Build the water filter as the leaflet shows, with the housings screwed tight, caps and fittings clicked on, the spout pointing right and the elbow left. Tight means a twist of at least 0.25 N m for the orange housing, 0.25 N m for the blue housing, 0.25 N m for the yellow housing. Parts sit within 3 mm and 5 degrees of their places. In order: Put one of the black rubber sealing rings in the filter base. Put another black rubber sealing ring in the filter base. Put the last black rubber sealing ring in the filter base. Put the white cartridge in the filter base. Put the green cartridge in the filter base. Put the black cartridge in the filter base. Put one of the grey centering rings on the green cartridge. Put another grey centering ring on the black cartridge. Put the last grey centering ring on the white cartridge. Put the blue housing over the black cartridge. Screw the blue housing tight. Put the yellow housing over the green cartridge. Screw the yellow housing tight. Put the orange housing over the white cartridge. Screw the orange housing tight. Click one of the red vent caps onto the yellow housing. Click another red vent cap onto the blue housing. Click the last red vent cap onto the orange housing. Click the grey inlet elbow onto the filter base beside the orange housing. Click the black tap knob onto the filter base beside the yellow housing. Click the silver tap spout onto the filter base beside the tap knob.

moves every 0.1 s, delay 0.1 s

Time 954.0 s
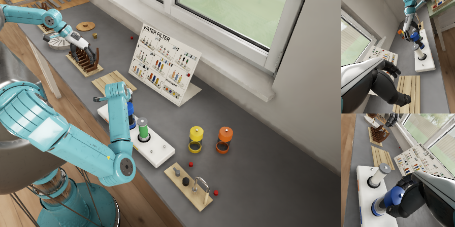C547 R451696447499600501517499599048t516513624i525576625m506578625e459670354 L395675508500600501401500517062t515492625i524415626m506415626e301617508

R501503499499517500500
R502503499500517500500
R502503498500516500500
R501502498499516499500
R501503499499517499500
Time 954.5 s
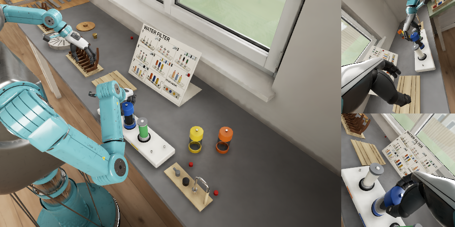C547 R451696447499600502545499589048t516513624i525576625m506578625e452674356 L395675508500600501401500517062t515492625i524415626m506415626e301617508

R501503498499517500500
R502503498499517500500
R502503498499517500500
R501502498499517500500
R501503498499517500500
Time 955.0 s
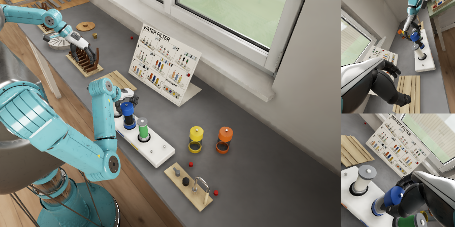C547 R452696447499600501567500574048t516513624i525576625m506578625e445677361 L395675508500600501401500517062t515492625i524415626m506415626e301617508

R501503498499517500500
R501503498499516500500
R501503498499516500500
R501503498499517500500
R501503498499517500500
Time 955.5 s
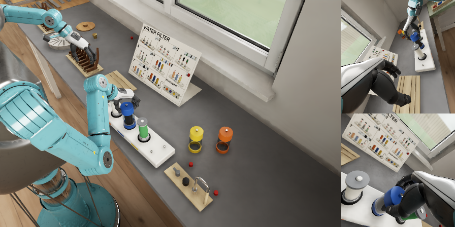C547 R452696447499600502587500548048t517513624i525576625m506578625e438679367 L395675508500600501401500517062t515492625i524415626m506415626e301617508

R501503498499517500500
R501502498499517500500t499528494i497486497m500485496
R501502498499517500500
R501503498499513500500
hold
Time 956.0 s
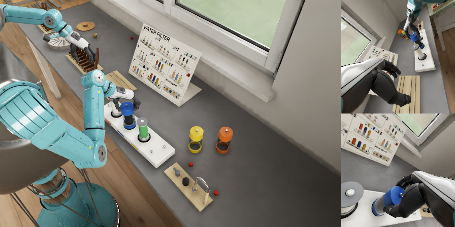C547 R452696447500600502597500523048t516513624i524576625m507577625e431679374 L395675508500600501401500517062t515492625i524415626m506415626e301617508

R500502497499502500500
hold
hold
Rt500514498i499493499m500492498
R500502496498500500500t500499500i500499500m500499500
R500501496i500501500m500501500
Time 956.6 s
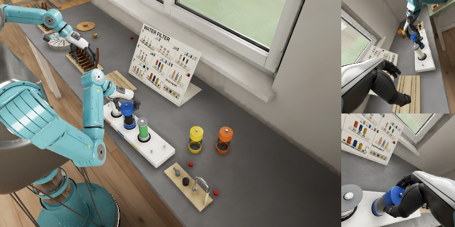C547 R452696447500600502598500517049t516513624i524576625m507577625e430679375 L395675508500600500401500517062t515492625i524415626m506415626e301617508

R500501496t499499500i500501500m500502500
R500500496499500500500t499499500i499502500m500502500
R500500496498500500500t499498500i499502500m500503500
Rt498493500i499509500m500508500
Rt498489500i499515500m500512500
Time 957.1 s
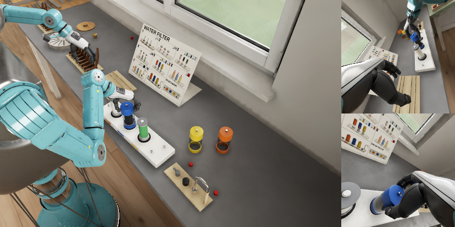C547 R452696445500600500599500517056t517510624i525581625m507581625e431679375 L395675508500600501401500517062t515492625i524415626m506415626e301617508

R499500500t499492500
Ri500505500
hold
R500500501500497500500
R500500501500491500500t500501500i500499500
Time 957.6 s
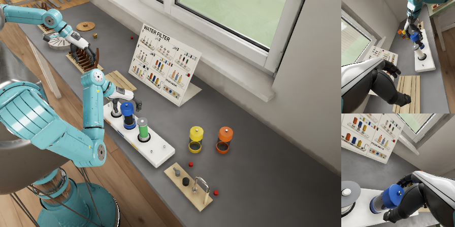C547 R452696445500600499598500517078t515500624i524594626m507592625e430679375 L395675508500600501401500517062t515492625i524415626m506415626e301617508

R500500500500483500500
R500500500500475500500
R500500500500471501500e522498477
R500500500500470501500
R500499500501470501500
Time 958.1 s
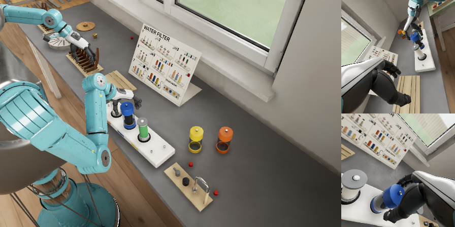C547 R452696445500600498587501549077t515501624i524593626m507592625e437679368 L395675508500600501401500517062t515492625i524415626m506415626e301617508

R500500500501470501500
R500500500500470500500
R500500501500470500500
R500499501500470501500
R500500500500470501500
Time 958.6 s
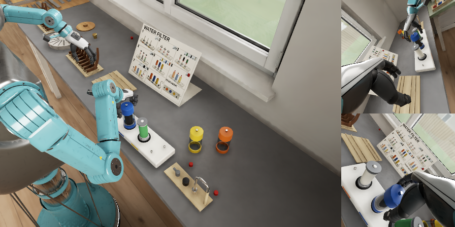C547 R452696445501600499552501585077t515501624i524593626m507592625e449675358 L395675508500600501401500517062t515492625i524415626m506415626e301617508

R500500500500470501500
R501500500500470501500
R500500501500470501500
R500500501500470501500
R500500500500470501500
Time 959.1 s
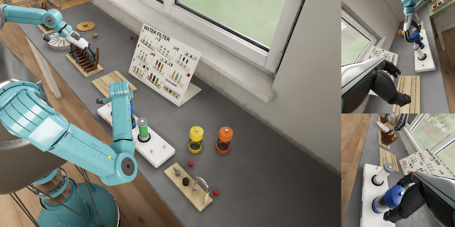C547 R452696446501600499494501600077t515501624i524593626m507592625e461668354 L395675508500600501401500517062t515492625i524415626m506415626e301617508

R500500500500470501500
R500500500500469501500
R500500500500469500500
R500500501500470500500
R499500501500470501500
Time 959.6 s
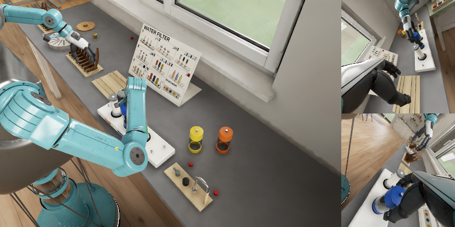C547 R452696446501600499446501584077t515501624i524593626m507592625e469661358 L395675508500600501401500517062t515492625i524415626m506415626e301617508

R499499501500470501500
R500499500500469500500
R499500500500469500500
R499500501500470500500
R500500501500474500500
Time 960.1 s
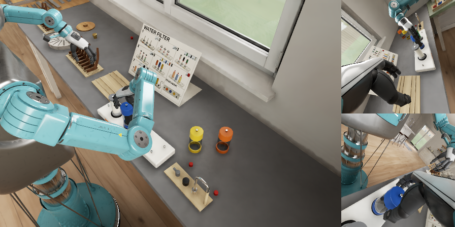C547 R451696446500600500410500543077t515501624i524593626m507592625e471656371 L395675508500600501401500517062t515492625i524415626m506415626e301617508

R500500500500481500500
R500500500500489500500
hold
hold
hold
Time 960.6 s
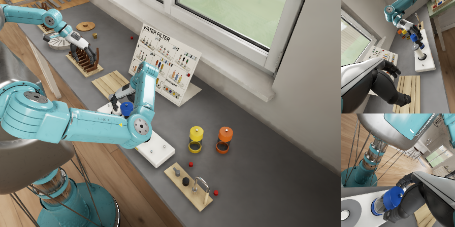C547 R451696446500600500400500509077t515501624i524593626m507592625e471653378 L395675508500600501401500517062t515492625i524415626m506415626e301617508

Rt500506500i500495500m500494500
Rt500512500i500489500m500489500
Rt500512500i500489500m500488500
Rt500511500i500489500m500488500
Rt500499500i500488500m500488500
R499500500500499500500i500488500m500498500
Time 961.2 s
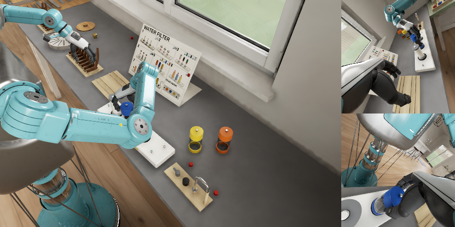C547 R451696446500600500400500509054t515511624i524581626m507580625e471653378 L395675508500600501401500517062t515492625i524415626m506415626e301617508

R500500500t500505500i500499500m500498499
Rt501518498i499498499m499495498
Rt501528496i499493498m499490497
Rt502528495i499488497m499488496
Rt502528495i499485497m500485496
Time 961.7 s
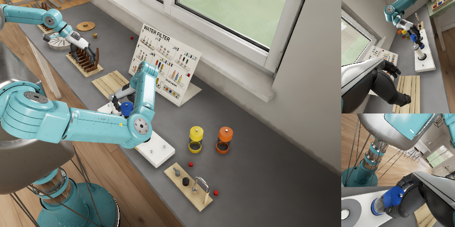C547 R451696446500600500400500508050t515512624i524578626m506578625e471653379 L395675508500600501401500517062t515492625i524415626m506415626e301617508

R499500500500501500500
R500500500500507500500
R500501500500513500500
R500502500500516500500
R500503500500516500500
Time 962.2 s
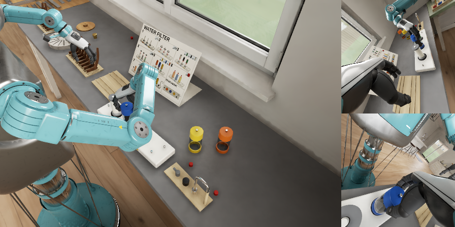C547 R451696446501600500402501521050t515512624i525577625m506577625e471654376 L395675508500600501401500517062t515492625i524415626m506415626e301617508

R500502500500516500500
R500502500500517500500
R501502500500517501500
R501502500500516501500
R500502500500516500500
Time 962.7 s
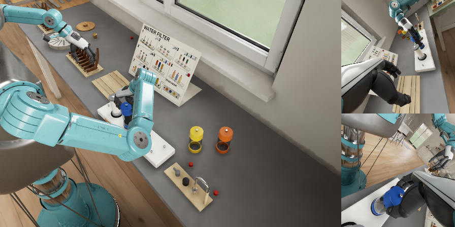C547 R451696446500600500413500549049t514512624i525577625m507577625e471657369 L395675508500600501401500517062t515492625i524415626m506415626e301617508

R500502500500517500500
R501502500500517500500
R501502500500516500500t504529495i498487498
R501502500500516500500
R501502500500517500500
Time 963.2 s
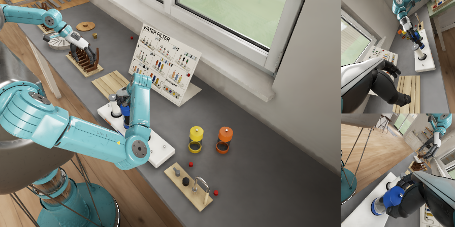C547 R451696447500600500431500572050t515512624i525577625m506577625e470659362 L395675508500600501401500517062t515492625i524415626m506415626e301617508

R501503500500517500500
R501502500500516500500
R501502500500516500500
R501502500500517500500
R501502500500517500500
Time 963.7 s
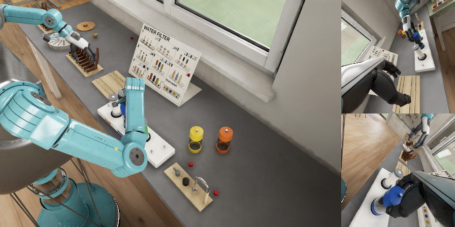C547 R451696447500600500452500588049t516512625i524577625m506577625e468662357 L395675508500600501401500517062t515492625i524415626m506415626e301617508

R501502500500517500500
R501503500500516500500
R501502500500516500500
R501502500500517500500
R501502500500517500500
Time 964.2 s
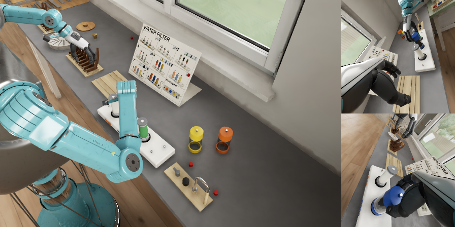C547 R452696447500600500484500599049t516512625i524577625m506577625e465665354 L395675508500600501401500517062t515492625i524415626m506415626e301617508

R500502500500516500500
R500503500500516500500
R501502500500517500500t501528495i498486498
R501502500500517500500
R501502500500517500500
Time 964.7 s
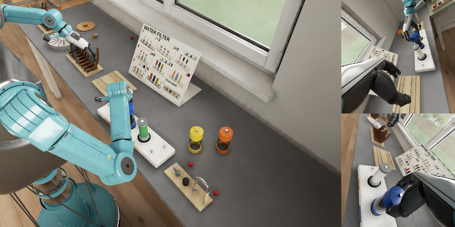C547 R452696447499600500514500599049t516512625i524577625m506577625e459669354 L395675508500600501401500517062t515492625i524415626m506415626e301617508

R501502500499517500500
R501502500499516499500
R501503500500516499500
R501502499500517500500
R501502499500517500500
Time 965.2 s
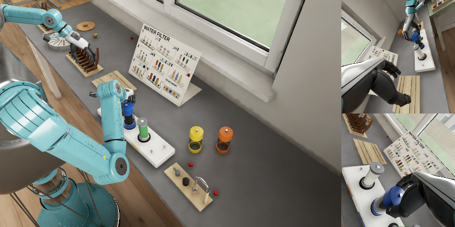C547 R452696447499600500542500591049t516512625i524577626m506577625e453673357 L395675508500600501401500517062t515492625i524415626m506415626e301617508

R501503500499517499500
R501502499499516499500
R501502499499516500500
R501503499500517500500
R501503499500517500500
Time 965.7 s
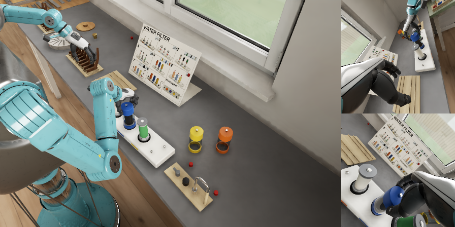C547 R452696447499600500567500574049t515512625i524577626m506577625e446676361 L395675508500600501401500517062t515492625i524415626m506415626e301617508

R501502499499517500500
R501502499499517499500
R501503499499516499500
R501502499499512500500
R501502499499508500500
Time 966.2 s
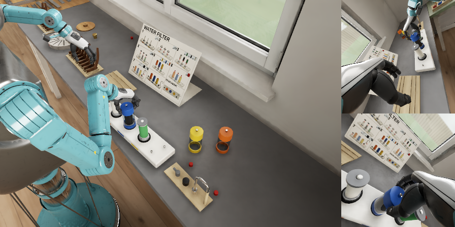C547 R452696447500600500585500552049t513512624i525576626m507577625e439678367 L395675508500600501401500517062t515492625i524415626m506415626e301617508

R500500500500498500500
Rt506529494i497487497m500487497
hold
hold
hold
R501500500500502500500
